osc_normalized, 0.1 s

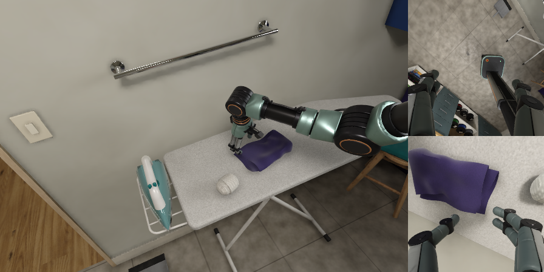R 538 -475 975, 2 -24 -97, 34 92 -21, 60, tips 0 -39 145, 12 38 147, -12 38 147. L 314 325 1340, 0 0 -100, 0 -100 0, 126, tips 0 75 145, 12 -74 147, -12 -74 147. Camera 352 158 1635, 36 -64 -68, -92 -39 -11

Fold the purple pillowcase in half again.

[0.014, -0.021, -0.016, 0.052, -0.039, -0.067, 0.05, 0.000, 0.000, 0.000, 0.000, 0.000, 0.000, 0.000, 0.000, 0.000, 0.000, 0.000, 0.000, 0.000, 0.000, 0.000, -1.00, 0.000, 0.000, 0.000, 0.000, 0.000, 0.000, 0.000, 0.000, 0.000]
